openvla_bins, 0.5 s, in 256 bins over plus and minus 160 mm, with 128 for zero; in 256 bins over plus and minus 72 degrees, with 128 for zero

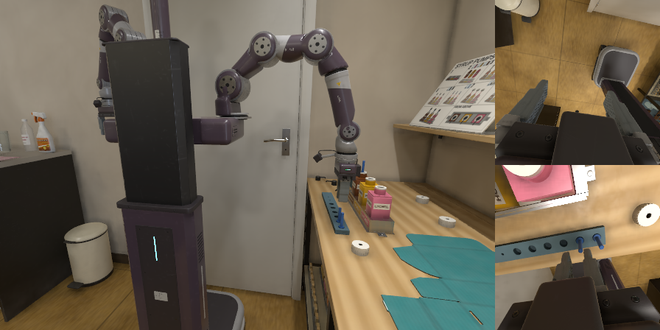R 323 108 780, 1 97 23, -19 23 -95, 22. L -642 -156 1096, 1 97 23, 98 4 -19, 94. Base. Camera 394, -1 -97 -23

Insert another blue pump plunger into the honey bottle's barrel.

126 130 126 128 128 128 59 128 128 128 128 128 128 255 128 128 128
